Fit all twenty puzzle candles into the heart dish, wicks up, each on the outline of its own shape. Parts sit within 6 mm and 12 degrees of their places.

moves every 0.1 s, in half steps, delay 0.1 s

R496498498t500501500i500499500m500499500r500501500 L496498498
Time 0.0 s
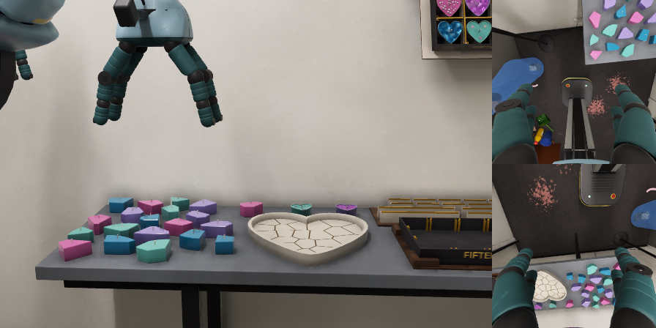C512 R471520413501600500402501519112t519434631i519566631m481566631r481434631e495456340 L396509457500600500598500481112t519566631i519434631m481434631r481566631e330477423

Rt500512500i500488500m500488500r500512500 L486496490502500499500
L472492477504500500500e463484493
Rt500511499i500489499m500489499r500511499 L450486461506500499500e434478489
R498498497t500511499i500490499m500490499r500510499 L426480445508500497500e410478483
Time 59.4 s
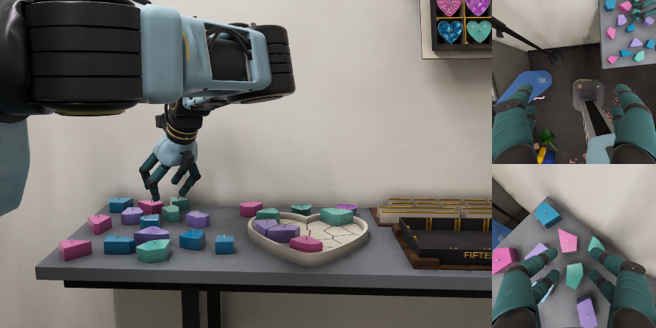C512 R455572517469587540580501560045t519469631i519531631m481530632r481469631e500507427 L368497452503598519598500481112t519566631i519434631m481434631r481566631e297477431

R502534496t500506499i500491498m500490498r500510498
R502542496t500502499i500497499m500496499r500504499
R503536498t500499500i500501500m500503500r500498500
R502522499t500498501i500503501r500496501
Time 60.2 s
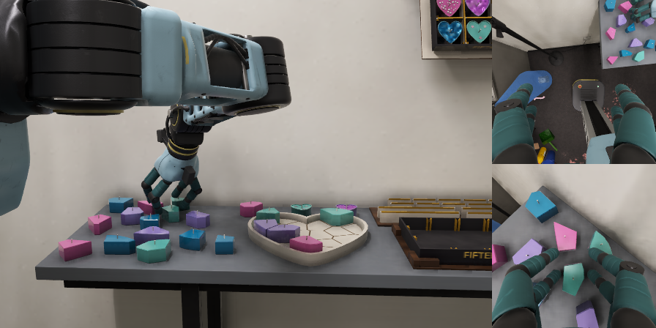C512 R455579517469587540580501560041t519471631i519528631m481529631r481472631e499511427 L368497452503598519598500481112t519566631i519434631m481434631r481566631e297477431

hold
hold
R501498497
hold
hold
Rm500493500r500507500
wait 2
Rm500497500
Rm500496500r500503500
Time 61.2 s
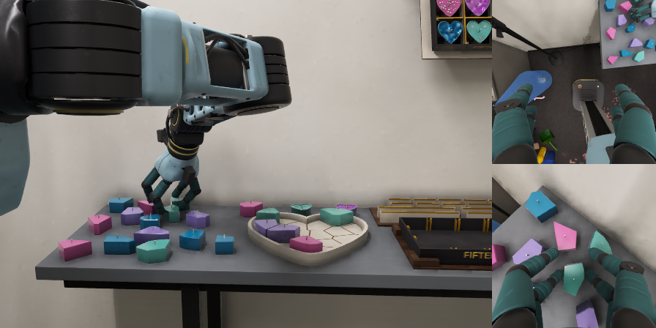C512 R455579517469587540580501560041t519471631i519528631m481523631r481477631e499511427 L368497452503598519598500481112t519566631i519434631m481434631r481566631e297477431

Rm500494500r500505499
Rm500493500r500507499
Rm500492500r500508499
Rm500491499r500509498
Rm500490497r500510497
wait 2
R501486497
R501472497
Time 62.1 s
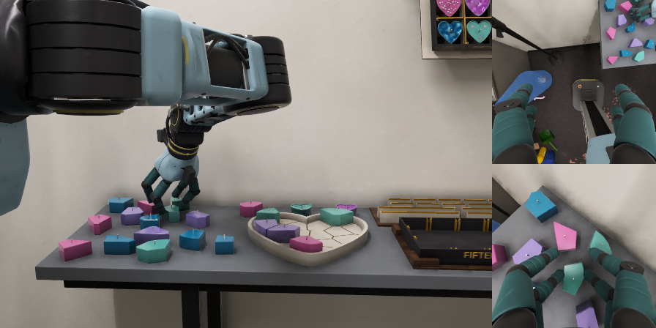C512 R455579517469587540580501560041t519471631i519528631m481522632r481478632e499511427 L368497452503598519598500481112t519566631i519434631m481434631r481566631e297477431

R502454499
R505442497
R529440489500502500500
R559446482500506500500
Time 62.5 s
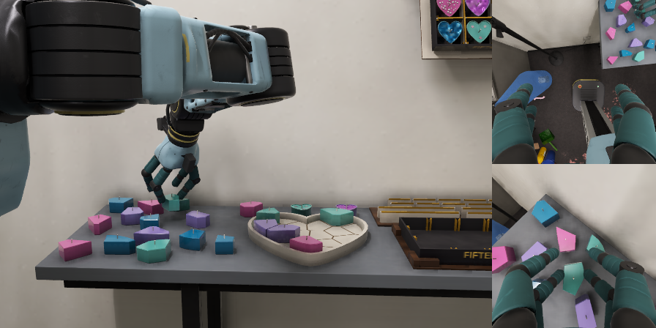C512 R456572517469586540580501560041t519471631i519528631m481522632r481478632e500508426 L368497452503598519598500481112t519566631i519434631m481434631r481566631e297477431

R600462468500508500500
R631476461500510500500
R649488455498512501500e566492436
R656492455498514501500
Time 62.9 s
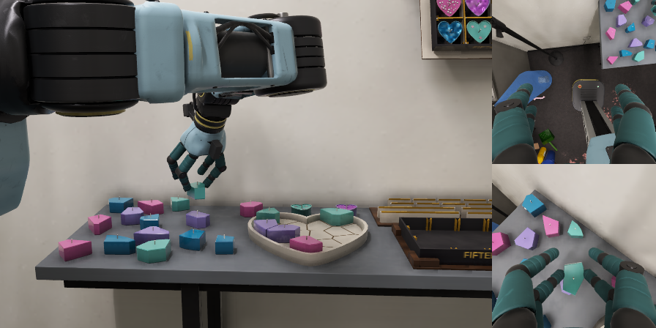C512 R473566512472586542583500556041t519471631i519528631m481522632r481478632e510504419 L368497452504598519598500480112t519566631i519434631m481434631r481566631e297477431

R654494452500514500500
R653496450500514500500
R652502448500512500500
R644508451499512498500
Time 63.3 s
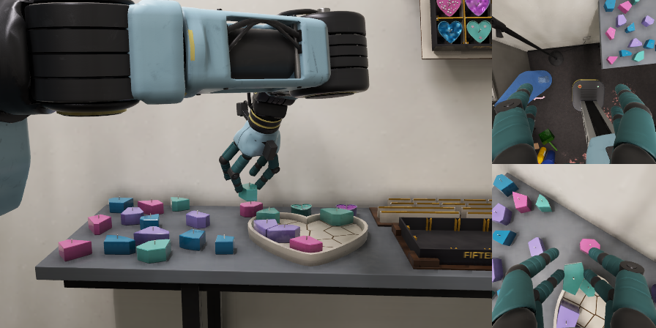C512 R496565506474586544587501550041t519471631i519528631m481522632r481478632e520504407 L368497452504598519598500480112t519566631i519434631m481434631r481566631e297477431

R617514461499510498500
R581518471499508498500
R544514484
hold
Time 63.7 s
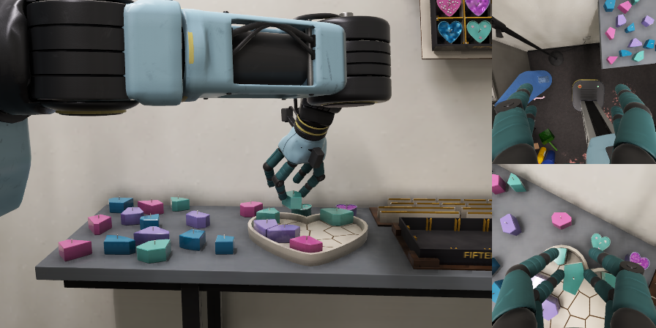C512 R517567499477586545590501545041t519471631i519528631m481522632r481478632e524506400 L368497452503598519598500480112t519566631i519434631m481434631r481566631e297477431

hold
hold
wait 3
R496498498
hold
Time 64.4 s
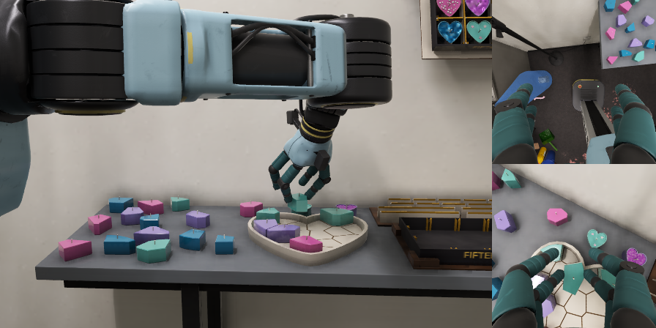C512 R520568499478587545590501544041t519471631i519528631m481522632r481478632e524506399 L368497452503598519598500480112t519566631i519434631m481434631r481566631e297477431

hold
hold
R498516497
R497534495
R497542495
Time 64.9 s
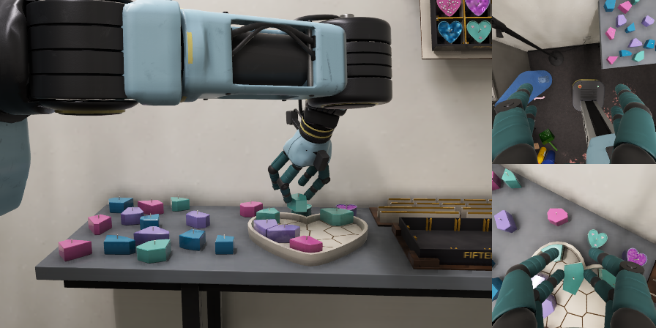C512 R519568499478587545590501544041t519471631i519528631m481522632r481478632e524506399 L368497452503598519598500481112t519566631i519434631m481434631r481566631e297477431

R500536496
R501526497
R503520498
R502512499
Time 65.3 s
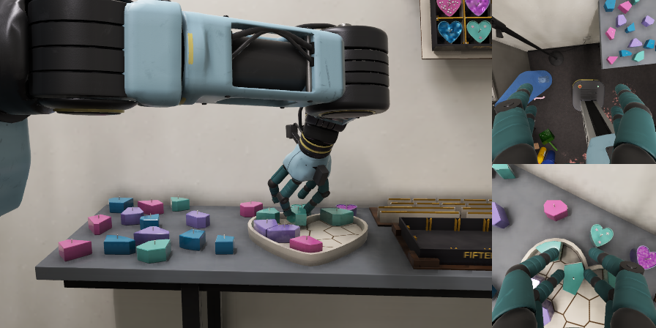C512 R519575498478587545590501544041t519471631i519528631m481522632r481478632e524509400 L368497452503598519598500481112t519566631i519434631m481434631r481566631e297477431

hold
hold
hold
Rm500510500r500490500
Rm500511500r500489500
